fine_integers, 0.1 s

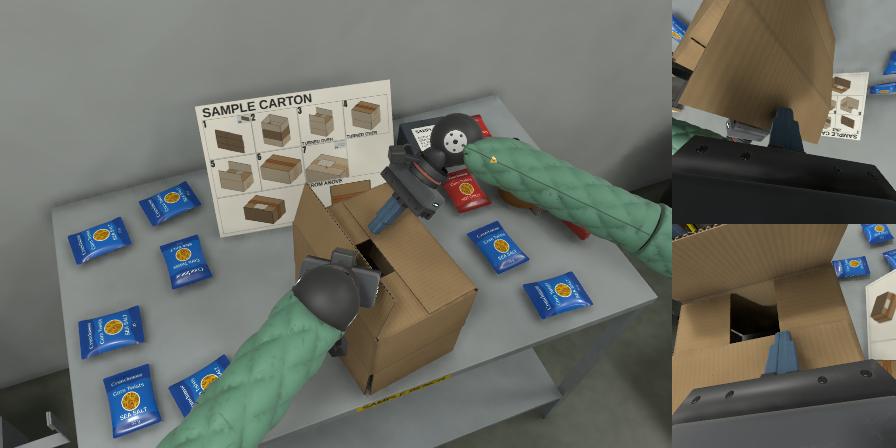R 960 54 247, -10 71 -70, 99 15 0, 0. L 860 155 313, 57 -43 -70, 60 80 0, 0. Base. Camera 396 385 1110, 55 -24 -80, -39 -92 2
96016,5352,24740,-16023,-18583,-6817,0,85970,15494,31262,7535,22444,-3168,0,0,0,0

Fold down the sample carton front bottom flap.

96030,5510,24202,-16050,-18599,-6775,8,86152,14808,30749,7552,22464,-3176,0,5,-4,0
